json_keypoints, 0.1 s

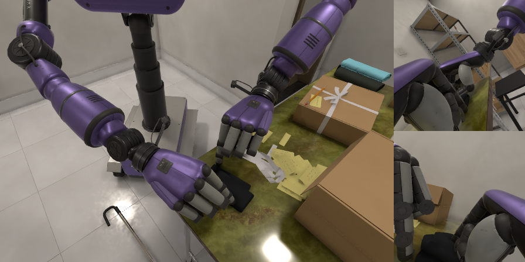R 832 447 782, 12 75 -65, 58 48 66, 0, tips 37 77 140, 30 85 218, 10 76 130, -18 70 116, -38 68 105. L 695 430 785, 51 -28 -81, -72 39 -58, 0, tips 37 -77 140, 30 -84 218, 11 -76 130, -17 -70 115, -39 -68 104. Camera 1140 380 1355, -71 -5 -71, -9 100 1
{"right": {"points": [817.3, 357.3, 860.2, 826.1, 442.3, 775.4, 837.8, 451.9, 788.5], "thumb": [36.9, 77.3, 140.3], "index": [29.9, 85.2, 218.4], "middle": [10.5, 76.4, 130.2], "ring": [-17.5, 70.2, 116.1], "little": [-38.5, 68.1, 104.7]}, "left": {"points": [633.8, 463.6, 882.9, 687.5, 433.7, 779.3, 701.8, 425.9, 790.9], "thumb": [36.6, -77.2, 140.3], "index": [30.3, -84.0, 218.1], "middle": [10.8, -76.1, 129.9], "ring": [-17.5, -70.4, 115.4], "little": [-38.7, -67.8, 104.3]}}

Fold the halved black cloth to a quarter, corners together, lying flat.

{"right": {"points": [816.9, 357.7, 857.5, 826.0, 442.2, 772.2, 837.6, 451.9, 785.3], "thumb": [37.0, 77.0, 140.6], "index": [30.9, 79.2, 216.5], "middle": [10.4, 76.4, 130.1], "ring": [-17.7, 69.8, 116.3], "little": [-38.4, 68.2, 104.7]}, "left": {"points": [621.9, 465.5, 890.0, 681.2, 440.8, 788.2, 696.0, 434.7, 800.2], "thumb": [37.0, -76.8, 140.6], "index": [29.8, -84.4, 218.4], "middle": [11.4, -76.1, 130.5], "ring": [-17.5, -70.4, 115.3], "little": [-38.2, -68.1, 105.0]}}
